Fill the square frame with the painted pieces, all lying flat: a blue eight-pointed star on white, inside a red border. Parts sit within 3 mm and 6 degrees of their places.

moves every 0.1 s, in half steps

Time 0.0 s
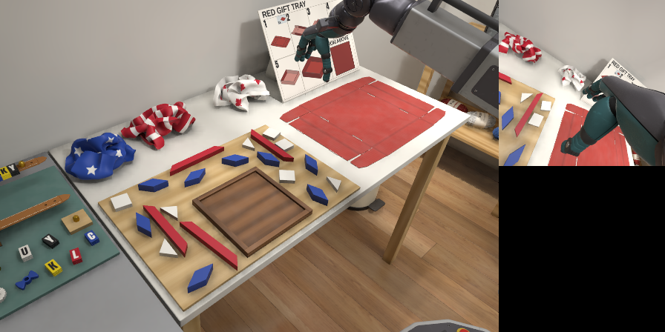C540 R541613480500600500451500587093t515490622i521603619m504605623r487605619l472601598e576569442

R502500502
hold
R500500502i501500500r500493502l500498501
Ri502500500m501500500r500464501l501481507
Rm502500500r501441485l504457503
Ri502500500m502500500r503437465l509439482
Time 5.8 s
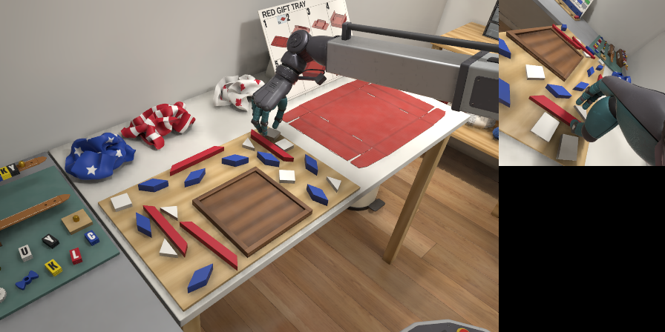C540 R518658476498600498425497434031t515525622i524570623m506571623r491531578l482532570e554604481

R502524500
R500524500498500500500
R500524500498502500500
R502524500
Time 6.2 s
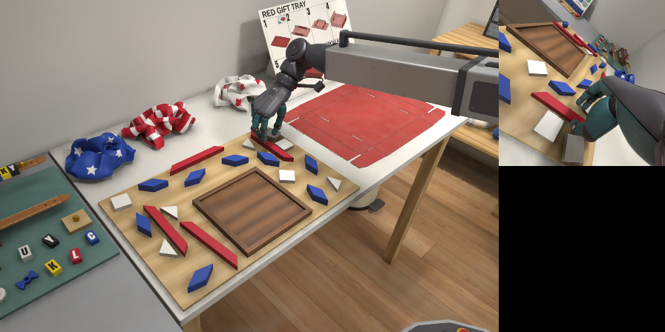C540 R517664476498600497425497434031t515525622i524570623m506571623r491531578l482532570e554609481

R502522500
R502518500
R500518502
R502518502
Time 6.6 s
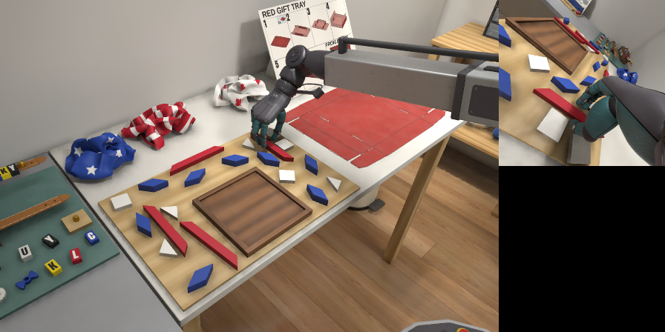C540 R518668476498600498424497435031t515525622i524570623m506571623r491531578l482532570e554613480

R502514502
R502508500
hold
Rt500501500i500499500m500499500
Rt500504500i500496500m500496500
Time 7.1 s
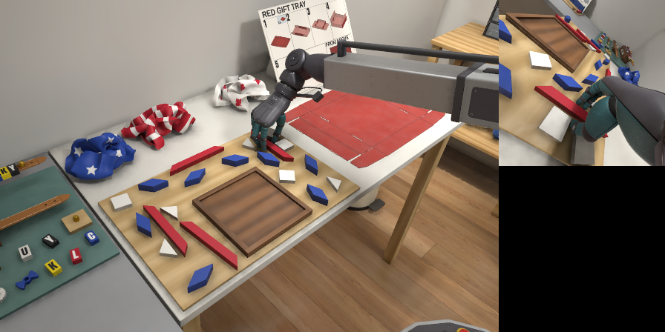C540 R518670476498600498424497435031t515524622i524570623m506571623r491531578l482532570e554614480

hold
Ri500496500m500496500
Rt500504500i500496500m500496500
Rt500504500i500496500m500496500
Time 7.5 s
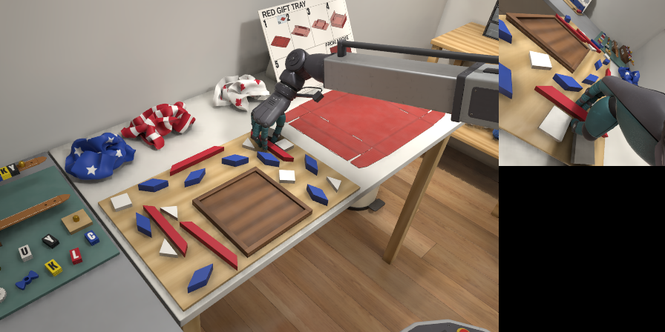C540 R518670476498600498424497435024t515527622i524565623m506566623r491531578l482532570e554614480

Rt500504500i500496499m500496500
R500502502t500504500i500495499m500496500
Rt500505500m500496500
Rt499500500i500503501m500496500
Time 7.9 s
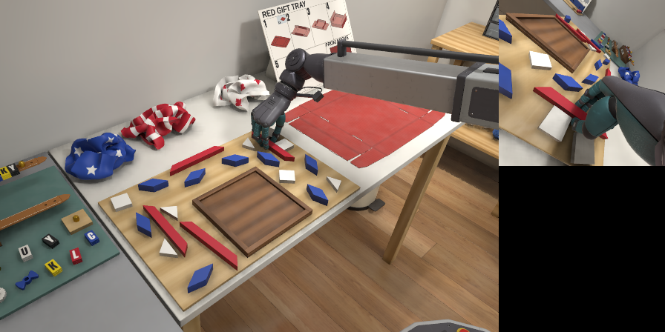C540 R518670476498600498424497435018t515529622i524561622m506562623r491531578l482532570e554614480

Rt500503499i499502500m500499499
Rt501508498i499499500m500498499r500499497l501500498
R500502502t501513496i499496499m500496498r500499496l502499496
Ri499496499m500494498r500499496
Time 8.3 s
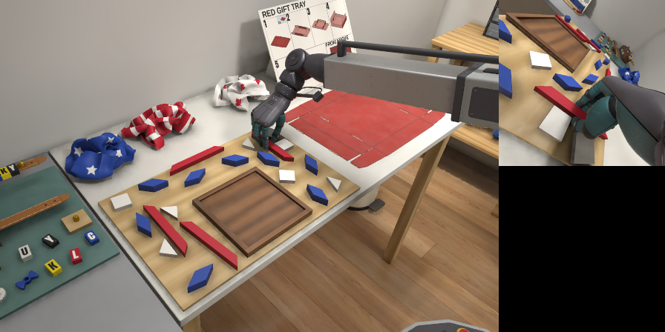C540 R518670476498600498424497435016t515531622i523562623m506562623r491531576l482532568e554614480

Rt501512496i499495499m500493497r500499496l502499496
Rr500499496l502499496
Rr500499496
Ri500495499r500499496l501499496
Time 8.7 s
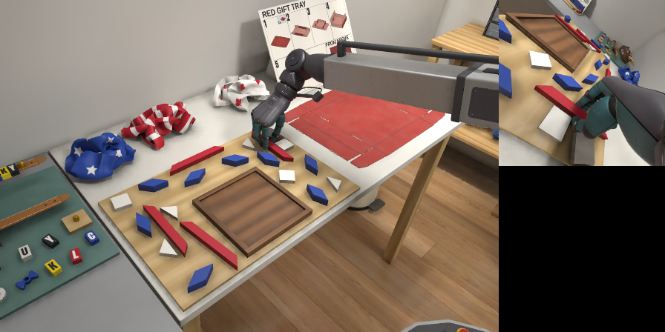C540 R518670476498600498424497435015t516531621i523562623m507561623r492530573l484531564e554615480

Rr500499496l500499496
R500500502
R500490502r500499496l500500498
R500480502t500511497r500499496
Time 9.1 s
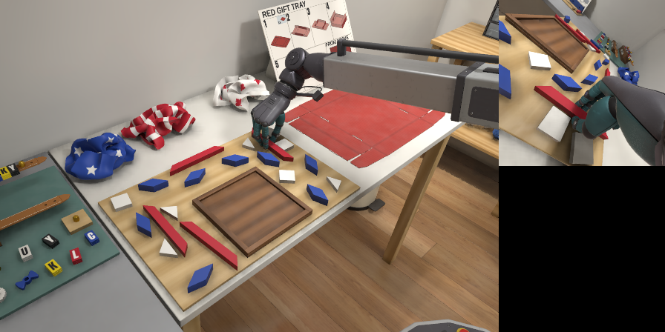C540 R517669476498600498424497435015t516531622i524562623m507561623r492528568l483530559e554614480

R502470500
R502468498r500500496l501501499
R501474486
R501480470500502500500
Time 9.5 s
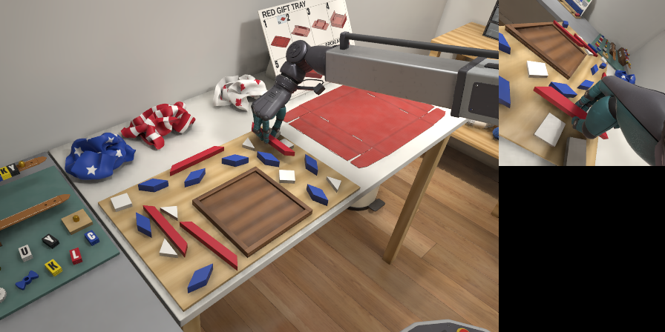C540 R517664474498600498424497435015t515531622i524561623m507561623r492528566l484530557e554609479

R500480442500506500500
R497476418500508500500
R496478400500508500500
R497484392498508500500
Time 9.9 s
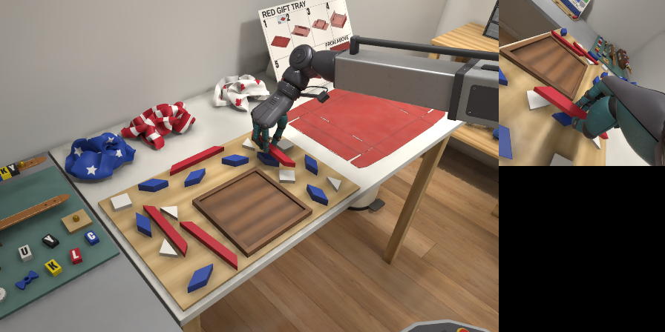C540 R517659455498600498421498439015t515531622i524561623m507561623r492528566l484531557e555605463

R496496390498510500500
R497508392498510500500
R496520390498510500500
R495524396500508502500
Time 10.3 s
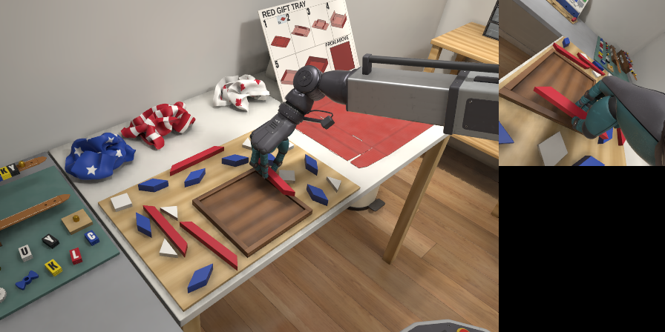C540 R516661432498600498416497445015t515531622i524561623m507561623r492528566l484531557e558605440

R498520428500506502500
R500510464
R501502490
R500500498498500500500
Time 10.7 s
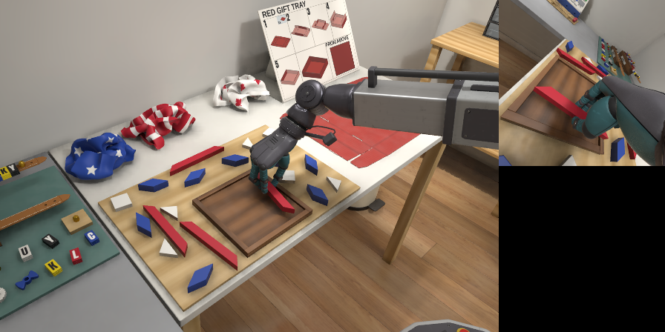C540 R515663424498600498415497447015t515531622i524561623m507561623r492528566l484531557e559608430

R500500502
hold
hold
R500506504498502498500
R498514504498504496500
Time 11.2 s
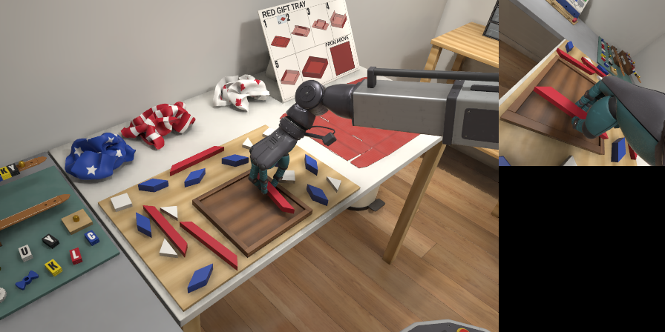C540 R515664424498600498415497447015t515531622i524561623m507561623r492528566l484531557e559608431

R498518504
R500516502
R500510502500492500500
R500504500500482500500t501509497i499497499m499495498l500501500
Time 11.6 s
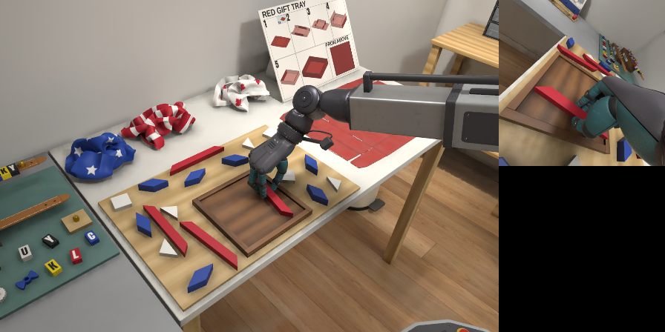C540 R515667424499600497415498447015t515531622i524561623m507561623r492528566l484531557e557611431

R500502500500476500500t500503499i500499500m500498499r500500499l500501500
R502502498500474500500t500499500i500501500m500501500r500500501l500500501
R508500495504484498500r500500501l500499500
R511496491508496495500t500499500i500501500m500501500
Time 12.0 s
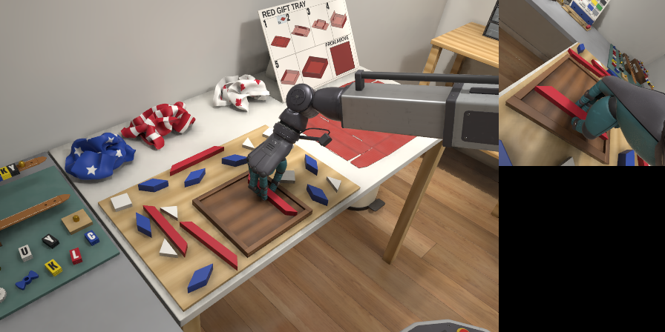C540 R515668424500600497424498434018t515530622i524563623m507562623r492528566l483531557e554611433

R507494493513502489500t500499500i500501500m500501500r500500499
R500494496516502482500t500497500i500503500m500503500
R496496498518500478500t500496500i500503500m500503500
R498496498516500480500t500498500i500504500m500504500r500500503l500500502
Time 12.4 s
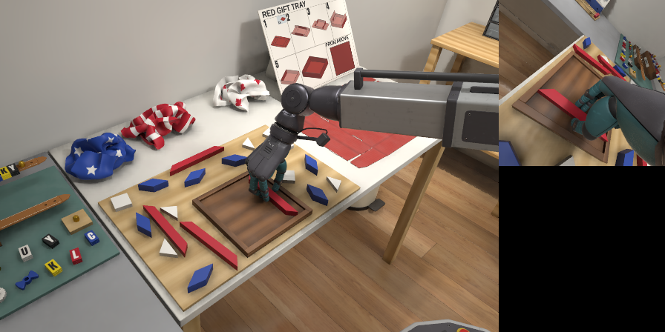C540 R516667422512599509425515435023t515527622i524565623m507565623r492528566l483530556e550607427

R505496506511500487500r500501506l500501508
R513498513t500501500l500500507
R518500518r499501504l500501507
R520500518r499501503
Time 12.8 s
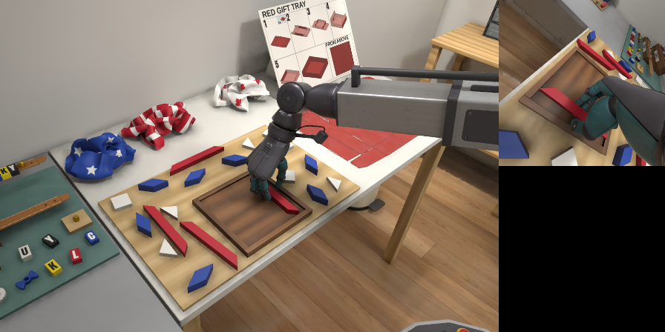C540 R519667424517598514426522436026t515527622i524568623m507568623r492529572l483530563e549606427

R518500514r499501503
R513500513r500501503l500500502
R509500511r500501503l500501502
R507498507l500501502
